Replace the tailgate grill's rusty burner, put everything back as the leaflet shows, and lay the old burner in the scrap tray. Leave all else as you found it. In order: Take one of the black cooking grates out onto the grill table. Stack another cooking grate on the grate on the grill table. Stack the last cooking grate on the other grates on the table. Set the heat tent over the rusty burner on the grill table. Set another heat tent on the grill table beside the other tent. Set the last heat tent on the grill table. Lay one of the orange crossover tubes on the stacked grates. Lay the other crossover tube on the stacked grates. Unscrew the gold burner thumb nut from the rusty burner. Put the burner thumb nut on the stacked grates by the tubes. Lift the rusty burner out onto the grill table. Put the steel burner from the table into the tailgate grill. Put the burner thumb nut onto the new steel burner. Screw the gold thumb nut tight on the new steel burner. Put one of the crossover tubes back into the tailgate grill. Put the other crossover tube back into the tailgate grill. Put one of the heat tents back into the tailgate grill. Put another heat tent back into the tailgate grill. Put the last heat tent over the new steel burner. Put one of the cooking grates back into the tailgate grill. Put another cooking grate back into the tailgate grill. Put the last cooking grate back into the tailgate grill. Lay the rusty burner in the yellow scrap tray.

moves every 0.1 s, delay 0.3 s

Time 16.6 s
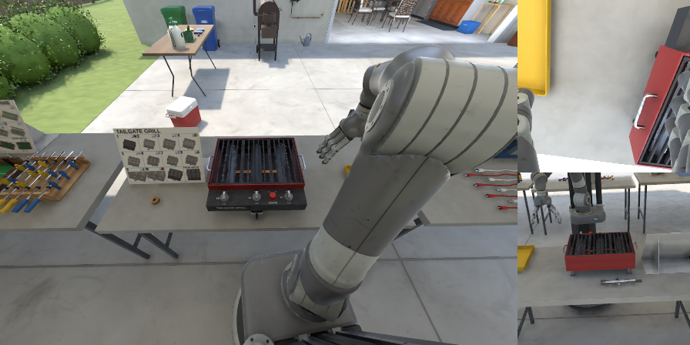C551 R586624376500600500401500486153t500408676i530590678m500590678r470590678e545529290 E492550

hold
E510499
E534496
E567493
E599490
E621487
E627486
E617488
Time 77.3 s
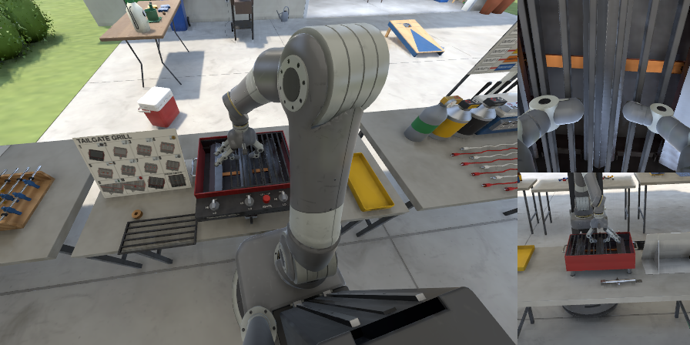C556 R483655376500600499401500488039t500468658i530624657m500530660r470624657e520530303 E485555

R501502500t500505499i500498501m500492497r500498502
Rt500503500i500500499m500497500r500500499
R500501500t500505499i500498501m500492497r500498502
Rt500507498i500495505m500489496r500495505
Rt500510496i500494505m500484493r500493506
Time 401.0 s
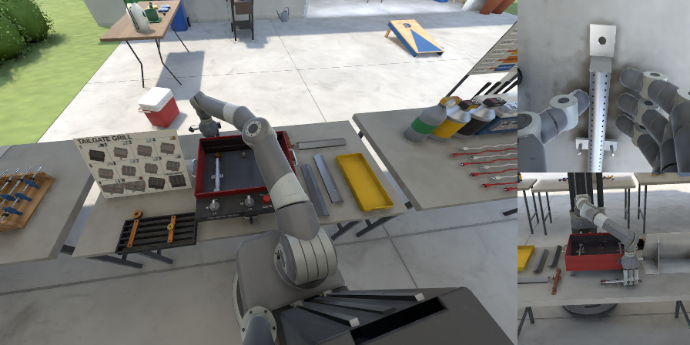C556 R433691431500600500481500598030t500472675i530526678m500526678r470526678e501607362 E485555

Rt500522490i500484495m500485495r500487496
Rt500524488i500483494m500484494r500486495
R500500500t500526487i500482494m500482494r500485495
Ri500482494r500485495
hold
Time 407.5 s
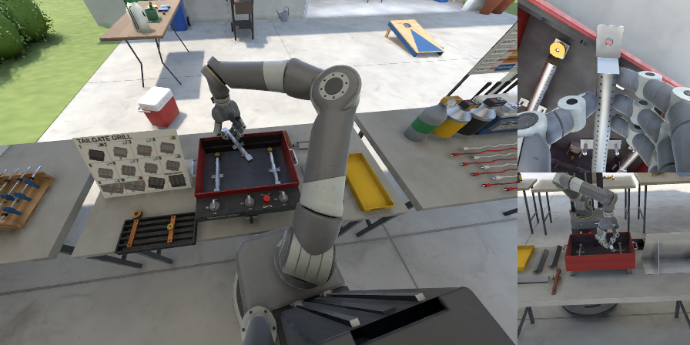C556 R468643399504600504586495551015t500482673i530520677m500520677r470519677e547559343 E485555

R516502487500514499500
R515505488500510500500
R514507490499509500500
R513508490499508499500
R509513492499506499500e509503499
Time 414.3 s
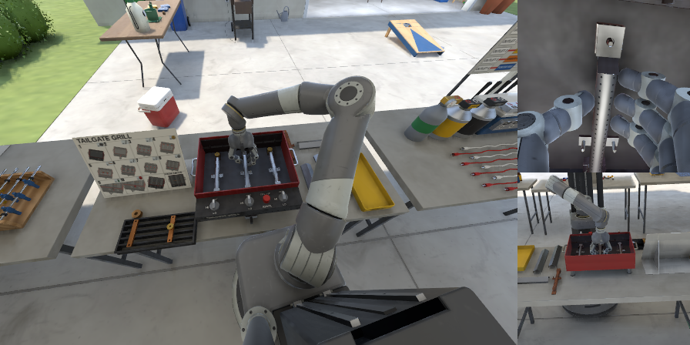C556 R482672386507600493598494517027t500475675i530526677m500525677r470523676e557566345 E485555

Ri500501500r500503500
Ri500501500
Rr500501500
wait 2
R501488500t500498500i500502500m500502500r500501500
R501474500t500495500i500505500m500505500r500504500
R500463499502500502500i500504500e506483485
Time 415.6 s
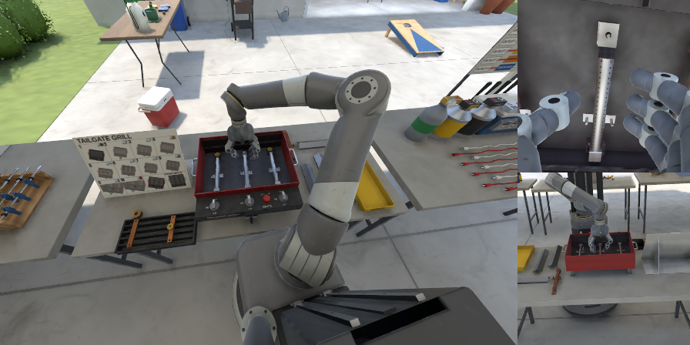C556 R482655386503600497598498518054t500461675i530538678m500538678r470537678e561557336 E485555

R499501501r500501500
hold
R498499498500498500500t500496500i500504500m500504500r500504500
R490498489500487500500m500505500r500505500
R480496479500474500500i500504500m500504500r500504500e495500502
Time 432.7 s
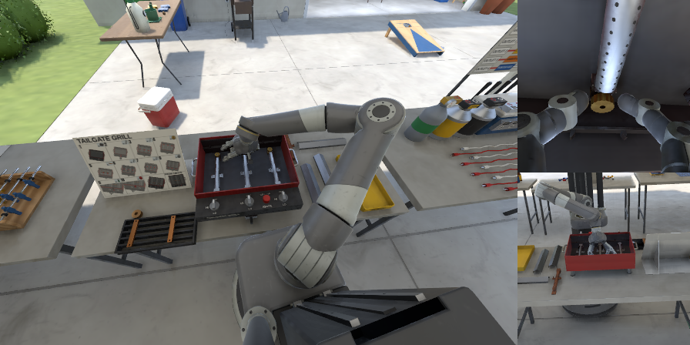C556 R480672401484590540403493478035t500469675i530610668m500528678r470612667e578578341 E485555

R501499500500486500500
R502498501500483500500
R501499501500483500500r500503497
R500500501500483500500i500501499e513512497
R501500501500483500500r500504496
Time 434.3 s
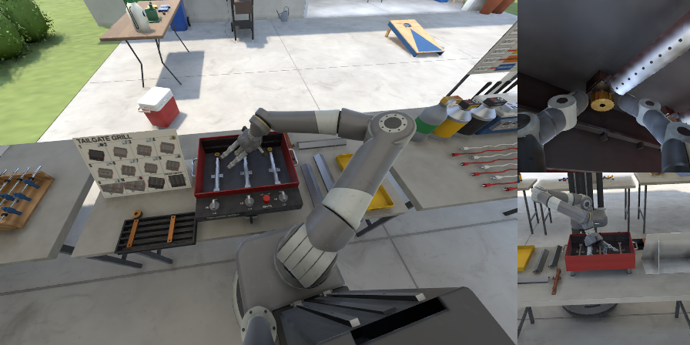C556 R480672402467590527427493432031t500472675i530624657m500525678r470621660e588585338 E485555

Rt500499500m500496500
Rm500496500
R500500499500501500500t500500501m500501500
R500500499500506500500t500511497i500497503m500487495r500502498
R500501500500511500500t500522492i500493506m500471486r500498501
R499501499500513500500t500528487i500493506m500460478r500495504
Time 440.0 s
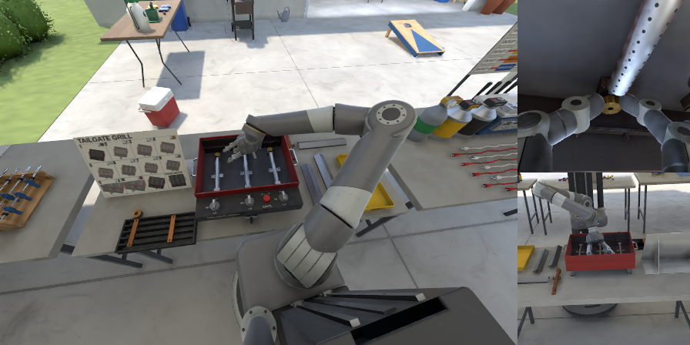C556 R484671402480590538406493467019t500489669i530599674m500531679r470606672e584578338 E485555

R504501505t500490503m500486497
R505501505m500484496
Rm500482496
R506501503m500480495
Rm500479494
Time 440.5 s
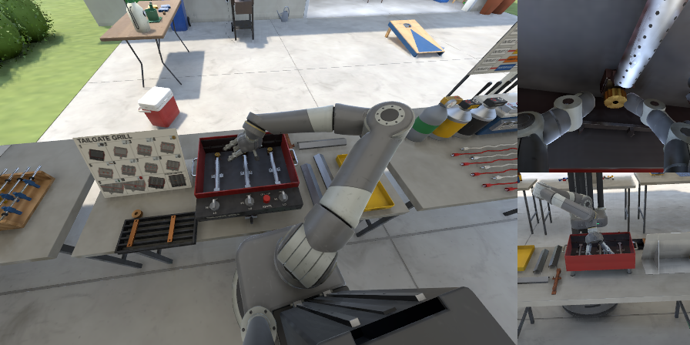C556 R484671404480590538406493467034t500476674i530599674m500533679r470606672e583579339 E485555

Rm500477493
Rm500475493
Rm500474492
R505501502m500472491
R499501503m500471491
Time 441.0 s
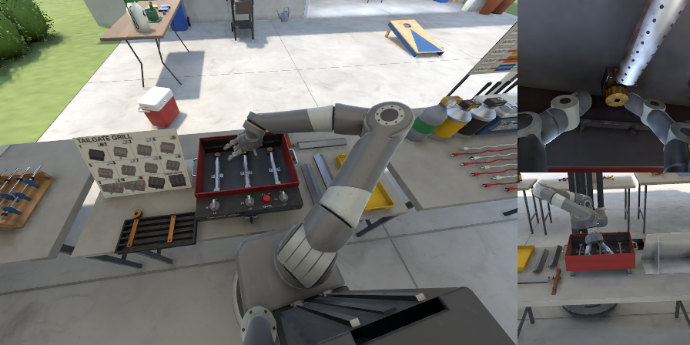C556 R484671405480590538406493467036t500474675i530599674m500533679r470606672e583579339 E485555

R493501503m500471490
R490500499m500474490
R490500493
R491499489m500487494
R492499488m500493496
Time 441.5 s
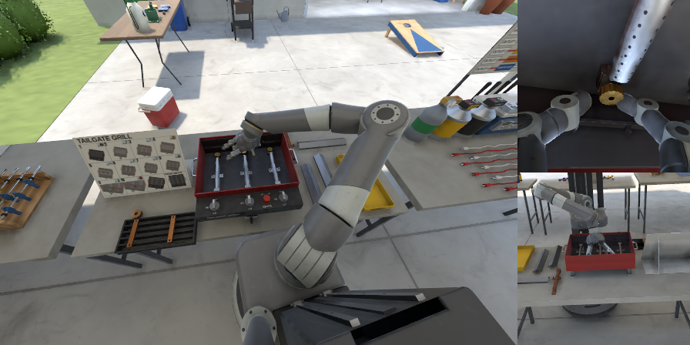C556 R480672405480590538406493467021t500474675i530599674m500518676r470606672e579578341 E485555

R495500488m500498499e500501500
R499501488t500507498m500503501
R499501490t500511498m500507503
R497502493t500513497m500509503
R496502494t500515497m500512505
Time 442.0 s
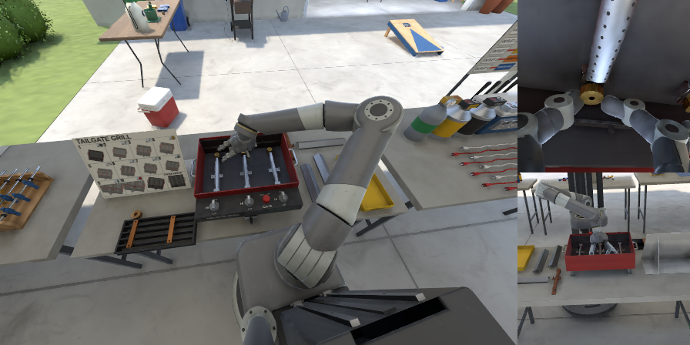C556 R476671401481590538406494468020t500464677i530599674m500507671r470606672e577577341 E485555

R496502493t500517496m500511504
R495501493t500519496
R494501494t500520495m500504501
R494501494t500521494
R494501494t500523494
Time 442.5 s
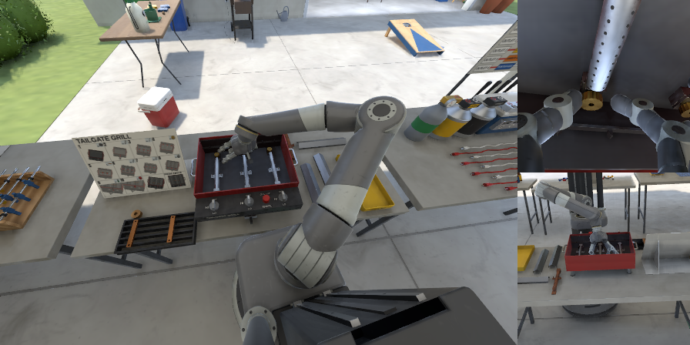C556 R477671399481590539405494468034t500464677i530599674m500521677r470606672e577576341 E485555

R500501495t500524493
R507501497t500524493
R509501503t500521493
R510501510
R511501512t500508497e509506498
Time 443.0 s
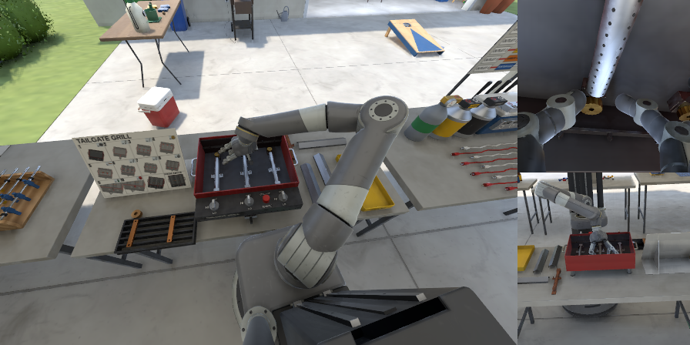C556 R479671397481591538405494469027t500473675i530599674m500524677r470606672e580576339 E485555

R510499511t500503499
R507500510t500498501
R503500509t500494502
R502501507t500488504m500490498
R503501506t500488504m500487497
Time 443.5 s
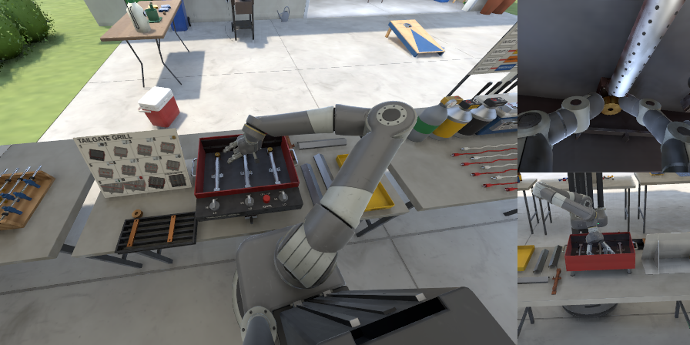C556 R484672401480590538406493467020t500488670i530599674m500531679r470606672e584578338 E485555

R504500506t500490503m500486496
R505500505m500484496
R505501504m500482495
R504501504t500498500m500480494
R498500505m500478494
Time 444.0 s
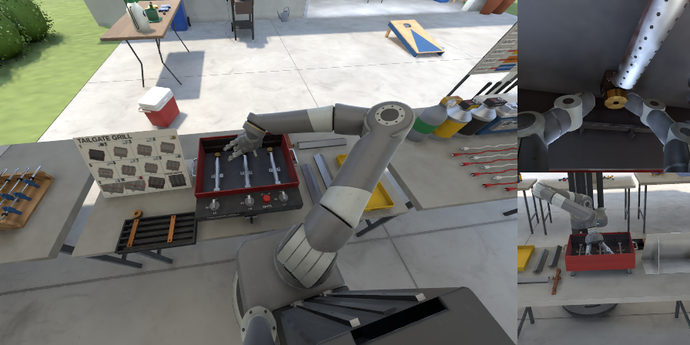C556 R484672404480590538406493467035t500476675i530599674m500534679r470606672e583578338 E485555

R491500504m500477493
R488500498m500479493
R488500492m500485495e493501505
R489500489m500492497
R491500489m500497499
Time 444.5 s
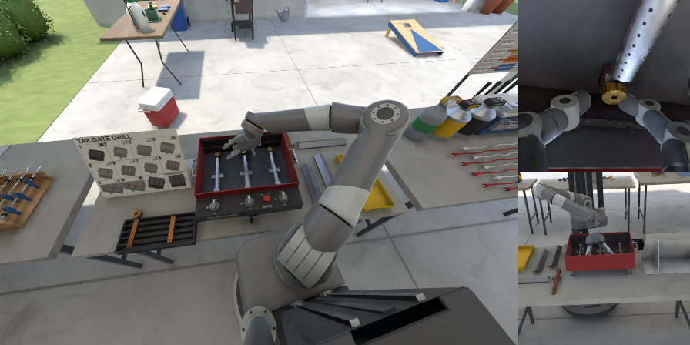C556 R480672406480590538406493468023t500473675i530599674m500520676r470606672e579578341 E485555

R494500489m500502501
R497501489t500507499m500508503
R499502490t500511498m500512504
R498502492t500513497m500511503
R497501494t500515497m500507502
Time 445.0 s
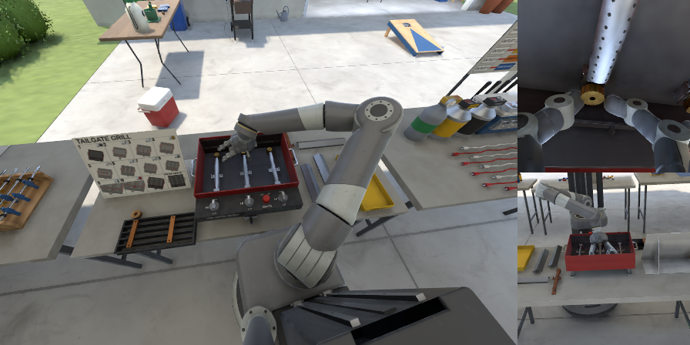C556 R476671402481590538406494468024t500464677i530599674m500512673r470606672e577577341 E485555

R496501494t500516496
R495501494t500518496
R494501494t500519495
R494501494t500520495
R494501494t500521494
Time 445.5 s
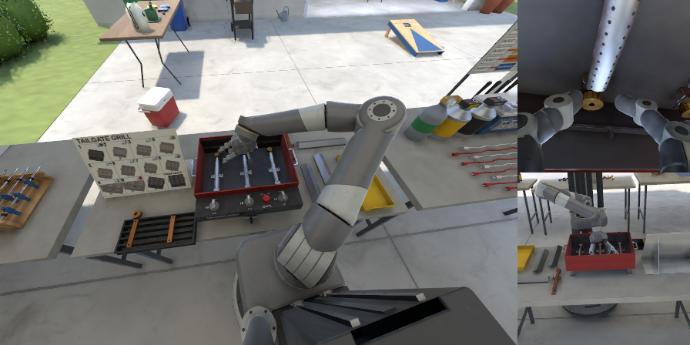C556 R477671399481590538405494468035t500465677i530599674m500523677r470606672e578576341 E485555

R500501495t500522494
R507500497t500523493
R510500503
R511501510e510507497
R511501512t500507497
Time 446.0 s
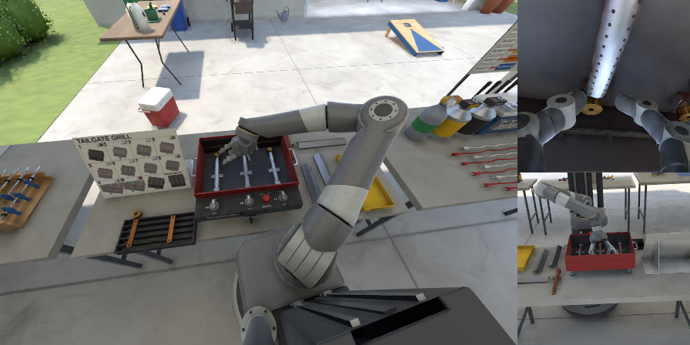C556 R479671397481591538405494469027t500473675i530599674m500523677r470606672e580576339 E485555

R510500512t500501499
R507500510t500497501
R504501509t500492503
R503501507t500488504m500490498
R503501506t500488504m500487497
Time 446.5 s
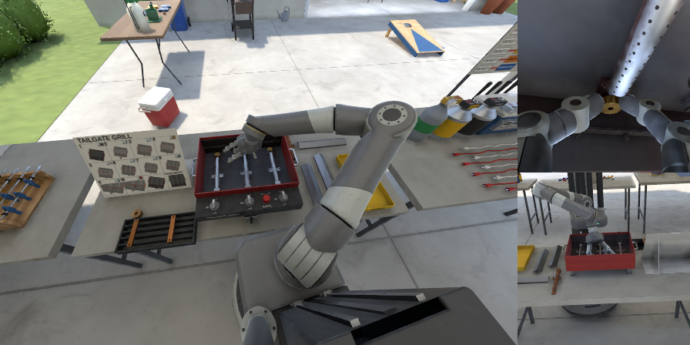C556 R484671402480590538406493467020t500488670i530599674m500531678r470606672e584578338 E485555

R504501506m500485497
R505501505m500483496
R504501504m500481495
Rm500479494
Rm500478494
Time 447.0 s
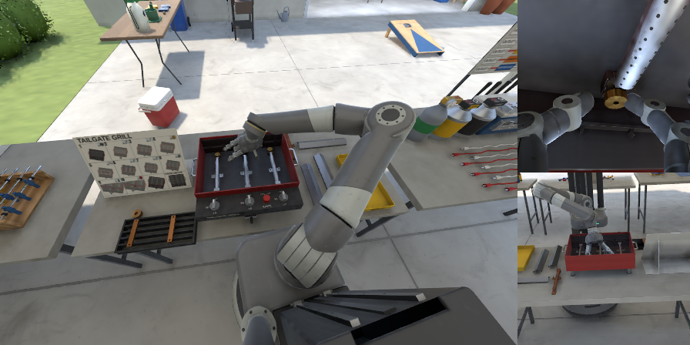C556 R484671404480590538406493467036t500475675i530599674m500534679r470606672e583578338 E485555

Rm500477493
Rm500475493
R507501503m500474492
R506501504m500473491
R500501505m500472491
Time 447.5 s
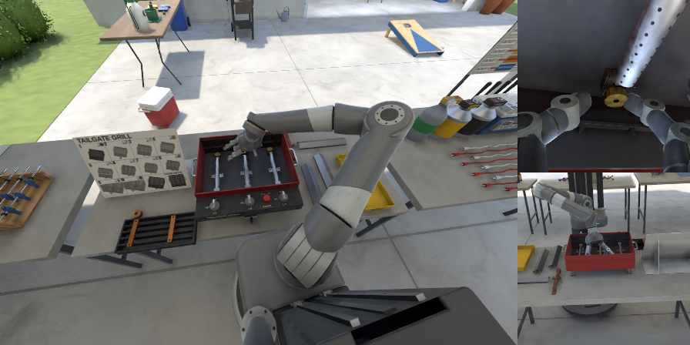C556 R483671404480590538406493467035t500474675i530599674m500532679r470606672e583578339 E485555

R493501504m500471490
R490501499m500473490
R489500493e493500506
R490499490m500487494
R492499488m500493496
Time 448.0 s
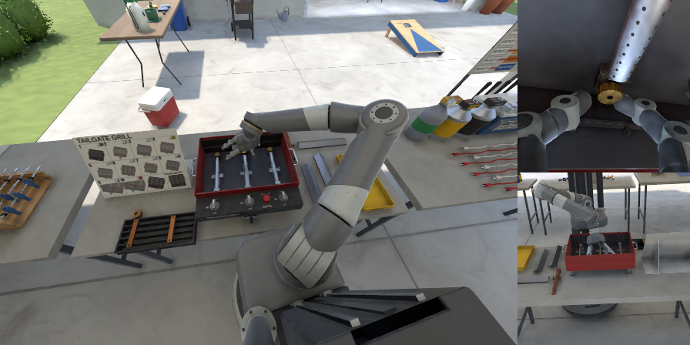C556 R479672405480590538406493468019t500474675i530599674m500516675r470606672e579578341 E485555

R496500488m500498499
R499501488t500507498m500503501
R499501490t500510497m500507503
R498501492t500512497m500508503
R497501493t500514496m500512504
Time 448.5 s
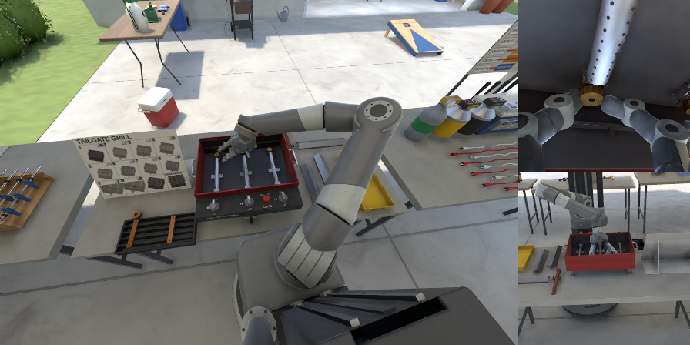C556 R476672401481590539406494468021t500465677i530599674m500508672r470606672e577578342 E485555

R496501493t500516496m500511504
R496501493t500518496
R495500493t500519495
R493500494t500520494
R494500495t500521494m500501500
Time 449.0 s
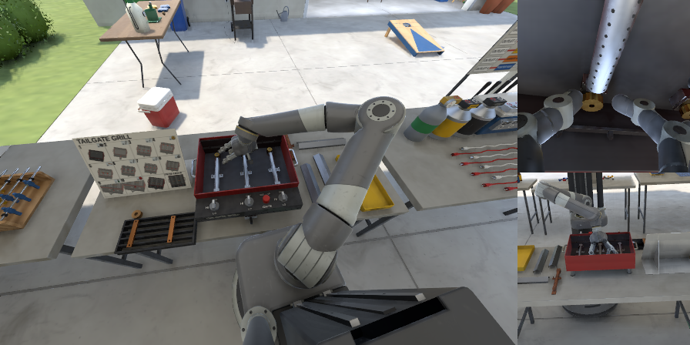C556 R477672399481590538405494468034t500465677i530599674m500522677r470606672e578577341 E485555

R500500496t500522494
R506500498t500522494
R509499505t500519494e511505494
R511499511
R511499513t500508497
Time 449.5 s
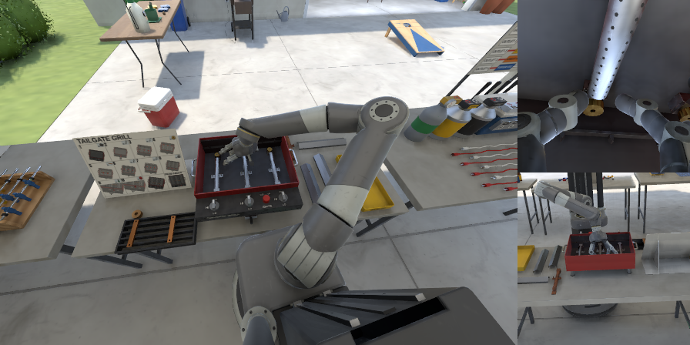C556 R479672397481591538405493469025t500476675i530599674m500524677r470606672e580576339 E485555

R510499511t500503499
R507501510t500498501
R504501509t500493502m500493498
R503501507t500488504m500489498
R503501506t500488503m500487497
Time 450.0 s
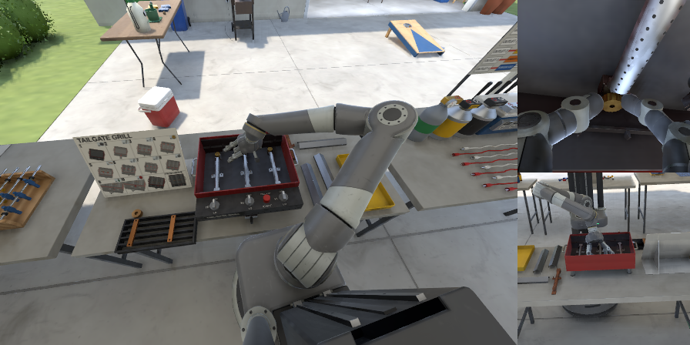C556 R484671402480590538406493467022t500487671i530599674m500532679r470606672e584577338 E485555

R504501506t500491503m500485497
R504501505m500483496
R505501505m500480496
Rm500479495
R506501503t500499500m500477494
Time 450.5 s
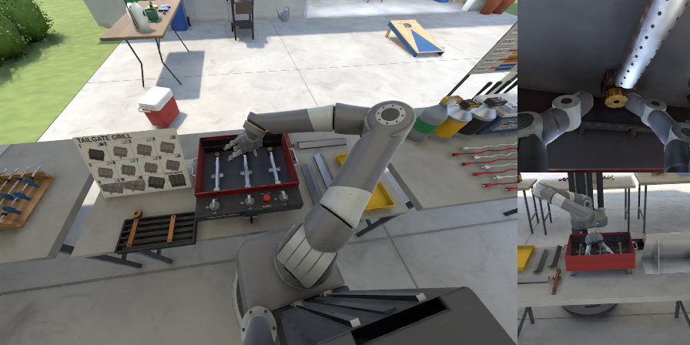C556 R484671404480590538406493467036t500474675i530599674m500534679r470606672e583578338 E485555

Rm500475493
Rm500474492
Rm500472492
R505501502m500471491
R500501503m500470490
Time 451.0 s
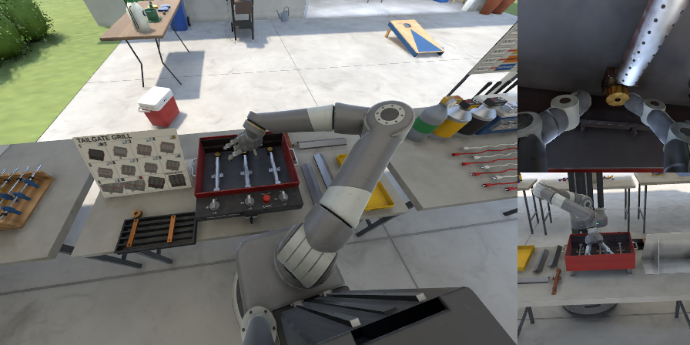C556 R484671405480590538406493467037t500473675i530599674m500533679r470606672e583578338 E485555

R494502504m500470489
R491501499m500472489e492502507
R490499493
R490499489m500485493
R491499488m500491495
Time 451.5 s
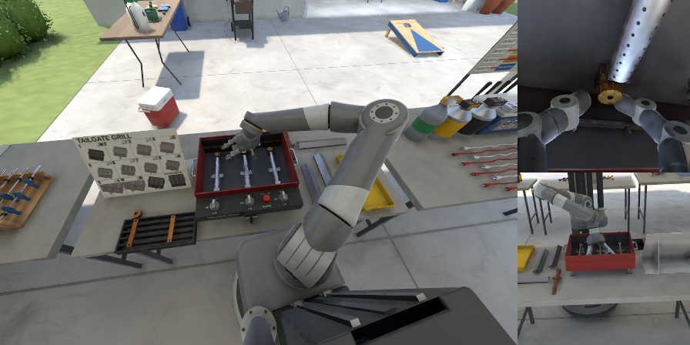C556 R480672405480590538406493468020t500473675i530599674m500516675r470606672e580578341 E485555

R496500489t500503499m500497498
R499501489t500507498m500502500
R499501489t500511497m500506502
R498501491t500513497m500508503
R497501493t500515496m500511504
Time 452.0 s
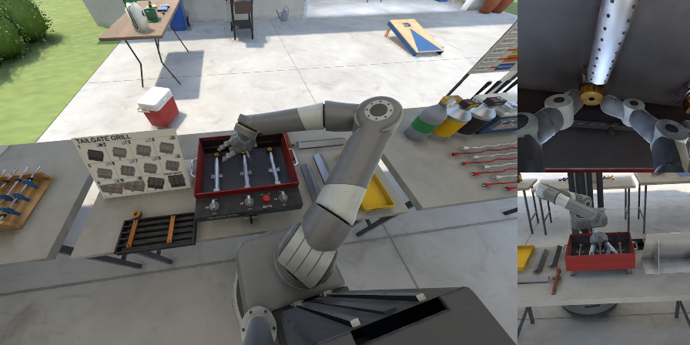C556 R476671401481590539406494468020t500465677i530599674m500508671r470606672e577577342 E485555

R496502494t500516496m500512504
R495501494t500518495m500509503
R495501494t500519495
R494501494t500521494
R494501494t500522494
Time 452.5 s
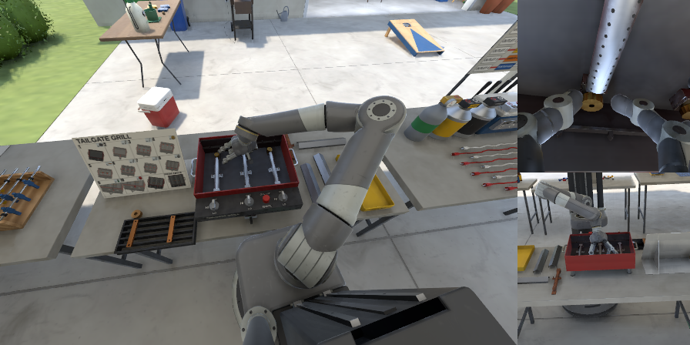C556 R477671399481590538405494468034t500465677i530599674m500521676r470606672e577576341 E485555

R500500495t500522494
R506499498t500523494e511504495
R509499504t500520494
R510500511t500514495
R510500513t500508497
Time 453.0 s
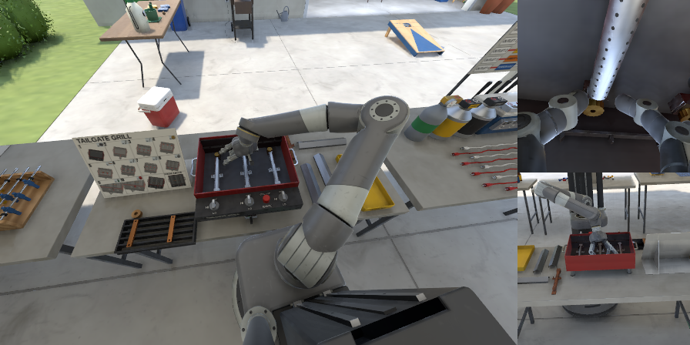C556 R479672397481591538405494469024t500476675i530599674m500523677r470606672e580576339 E485555

R510499512t500503498
R507499510t500499500m500498500
R504501508t500494502
R502501507t500488504m500490498
R503501506t500488504m500487498
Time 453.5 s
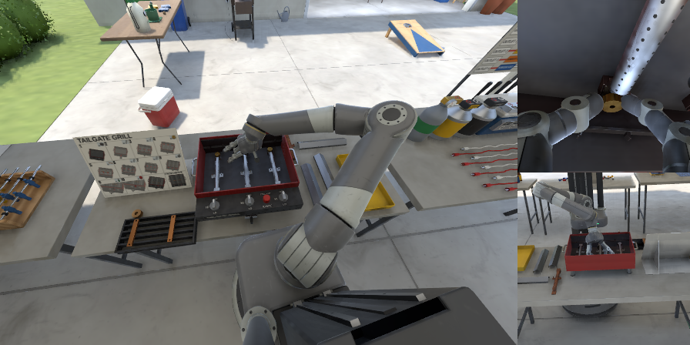C556 R484671402480590538406493467022t500487671i530599674m500532679r470606672e583578338 E485555

R504501506t500490503m500485497
R505501506m500483496
R505501505m500481495
R504501504m500479494
R499501504m500477494
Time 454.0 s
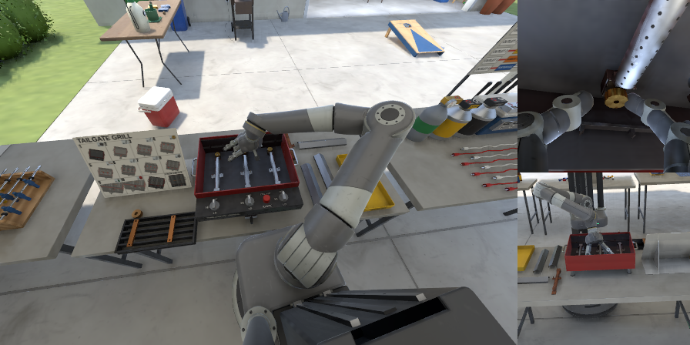C556 R484671404480590538406493467037t500474675i530599674m500534679r470606672e583578338 E485555

R492502503m500476493
R489501498m500478493e492502508
R488500493
R489500490m500490496
R491500488m500496498
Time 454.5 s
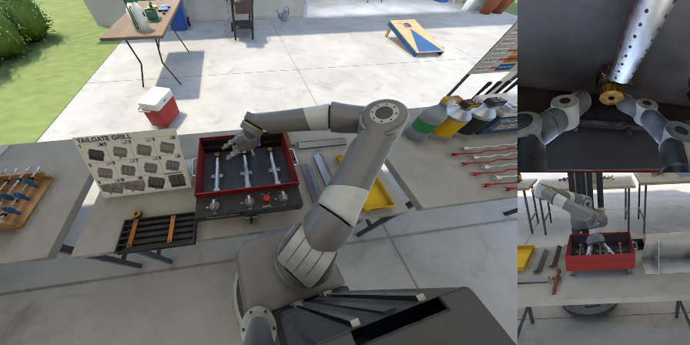C556 R480672405480590538406493468022t500473675i530599674m500518676r470606672e580579341 E485555

R495501489t500503499m500501500
R498501489t500507498m500505502
R498501491t500510498m500511504
R497501493t500512497m500511504
R496501494t500514497m500509503
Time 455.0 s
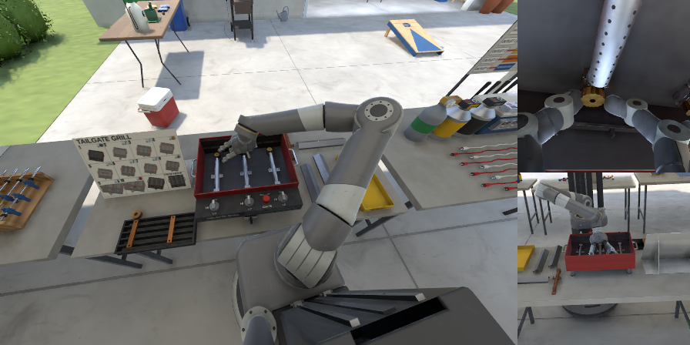C556 R477672401481590538406494468024t500465677i530599674m500512673r470606672e577577342 E485555

R496501494t500516496
R495501494t500517496
R494501494t500519495
R494501495t500520495
R494501495t500521494
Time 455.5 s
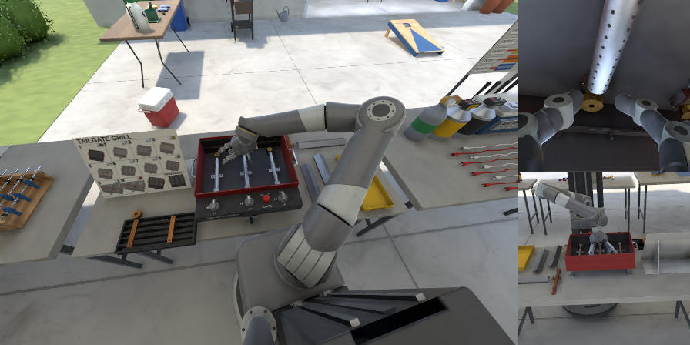C556 R477672399481590538405494468035t500465677i530599674m500523677r470606672e577577341 E485555

R500501495t500522494
R507500497t500522493
R509500504t500520494e512505494
R510500511t500514495
R511500513t500508497
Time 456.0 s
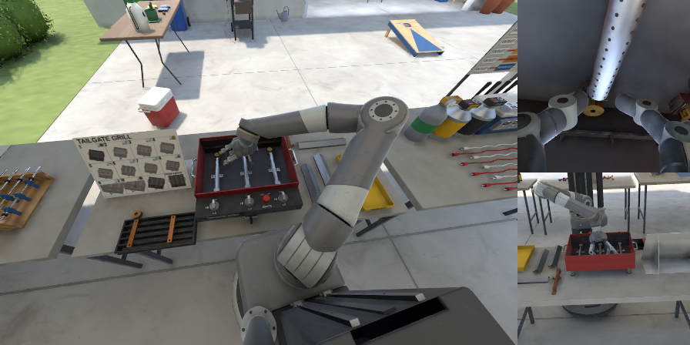C556 R479672397481590538405494468024t500476674i530599674m500524677r470606672e580576339 E485555

R511499512t500502499
R508500510t500498501
R504501508t500492503m500493498
R502501507t500488504m500489497
R502500506t500488504m500486497
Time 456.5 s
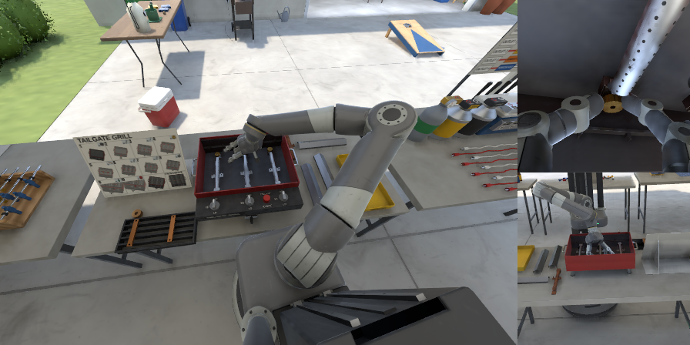C556 R484672402480590538406493467023t500487671i530599674m500533679r470606672e584578338 E485555

R503500506m500484496
R504501506t500495501m500482495
R505501505m500480495
R506500504m500479494
R507500504m500477494
